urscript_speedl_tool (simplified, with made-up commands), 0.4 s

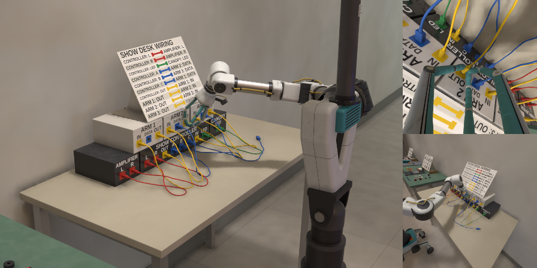R -46 805 2266, -42 85 31, -43 11 -90, 6, tips 0 -19 198, -2 1 197, -8 0 200. Base. Camera 940, 0 35 94, 100 -1 0

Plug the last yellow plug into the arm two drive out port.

speedl(in_tool([-0.016, -0.003, 0.007, 0.00, 0.00, 0.00]), a=5)
rq_move(196)
set_thumb([0.000, 0.024, -0.012])
set_index([-0.024, -0.013, -0.021])
set_middle([0.024, -0.014, -0.020])
set_base([0.000, 0.000, 0.000])
